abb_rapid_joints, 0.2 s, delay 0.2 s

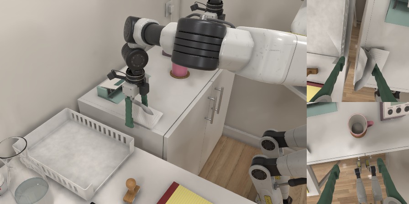R joints 163 -5 -106 91 -70 36 -173, 510 46 983, 0 0 -100, 0 -100 0, 124. L joints 151 48 -125 91 -74 16 -50, 613 449 845, 0 0 -100, 1 -100 0, 86. Torso joints 291. Camera 170 1058 1469, 42 -68 -60, -85 -52 0
T_ROB_R: MoveAbsJ [162.8,-5.0,-105.9,91.1,-69.7,36.0,-172.5], vmax, fine, tool0;
T_ROB_R: g_MoveTo 124.0;
T_ROB_L: MoveAbsJ [151.0,48.5,-124.6,90.9,-74.1,15.7,-50.0], vmax, fine, tool0;
T_ROB_L: g_MoveTo 85.6;
Set_torso [290.8];

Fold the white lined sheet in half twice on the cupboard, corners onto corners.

T_ROB_L: MoveAbsJ [149.9,43.7,-124.4,82.5,-74.6,18.8,-53.4], vmax, fine, tool0;
T_ROB_L: g_MoveTo 90.6;
